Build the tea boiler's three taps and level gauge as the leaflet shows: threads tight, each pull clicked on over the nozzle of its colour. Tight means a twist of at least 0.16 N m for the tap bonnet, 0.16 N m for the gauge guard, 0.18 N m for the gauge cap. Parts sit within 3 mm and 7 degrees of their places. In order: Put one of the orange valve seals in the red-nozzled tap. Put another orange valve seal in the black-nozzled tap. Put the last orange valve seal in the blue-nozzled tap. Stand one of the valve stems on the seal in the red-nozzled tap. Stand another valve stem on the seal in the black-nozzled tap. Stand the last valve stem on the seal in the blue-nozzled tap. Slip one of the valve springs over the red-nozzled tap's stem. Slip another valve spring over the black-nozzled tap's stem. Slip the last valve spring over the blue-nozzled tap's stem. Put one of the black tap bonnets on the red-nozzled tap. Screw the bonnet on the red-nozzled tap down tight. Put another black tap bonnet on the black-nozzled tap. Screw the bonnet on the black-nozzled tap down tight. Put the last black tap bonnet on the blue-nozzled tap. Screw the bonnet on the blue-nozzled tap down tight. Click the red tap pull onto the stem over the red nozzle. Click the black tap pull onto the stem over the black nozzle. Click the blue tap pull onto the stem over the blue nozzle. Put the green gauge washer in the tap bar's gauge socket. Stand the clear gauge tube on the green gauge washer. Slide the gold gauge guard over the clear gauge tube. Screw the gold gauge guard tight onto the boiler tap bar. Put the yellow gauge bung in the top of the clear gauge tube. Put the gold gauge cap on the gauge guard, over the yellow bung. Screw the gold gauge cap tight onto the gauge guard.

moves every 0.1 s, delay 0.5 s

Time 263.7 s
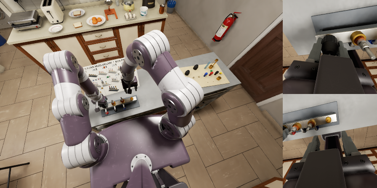C562 R481667345500600500596500528060e506553313 L424700328500600499600500494041e426573320

L500498499501536500500
L500498499501538500500
L501498499501539500500
L501498498500538500500
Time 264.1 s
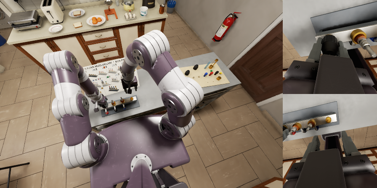C562 R481667345500600500596500528060e506553313 L424700328500600499599500487041e427573320

L501498498500538500500
L501499498500538500500
L501499498500537500500
L501499498500537500500
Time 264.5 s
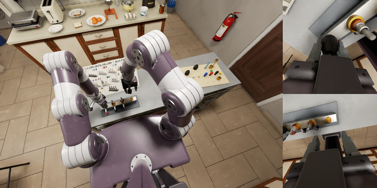C562 R481667345500600500596500528060e506553313 L424700328500600499578500438041e426573320

L501499498500538500500
L501499498500538500500
L501499498500537500500
L502499498500537499500
